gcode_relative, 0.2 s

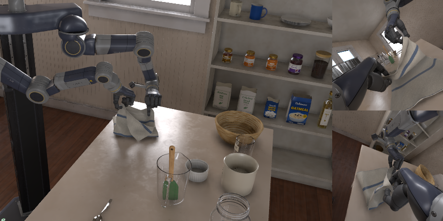R 291 356 116, 0 0 -100, -29 96 0, 0, tips 18 38 106, 19 51 108, 6 45 62, -10 43 56, -22 42 51. L 280 495 59, 63 -30 -72, -65 31 -69, 0, tips 14 -41 123, 17 -52 125, 7 -45 62, -10 -43 56, -22 -41 51. Camera 1602 -218 904, -75 46 -48, 48 87 7

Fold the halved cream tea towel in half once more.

T1 G91 G1 X4.4 Y-2.6 Z1.4 A0.0 B0.0 C0.0 S0.4
T2 G91 G1 X1.3 Y-1.0 Z2.2
